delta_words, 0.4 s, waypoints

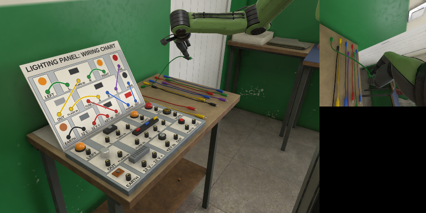R 120 308 1056, 44 87 23, -23 -13 96, 1, tips 16 36 125, 17 58 127, 7 45 63, -10 43 56. Camera 1332, 0 47 88, 100 -1 0

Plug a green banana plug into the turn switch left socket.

R left 16 up 115 away 22 tipaway 16 ccw 20 tipright 1 close 1t502515495i502484495m500500500r500500500
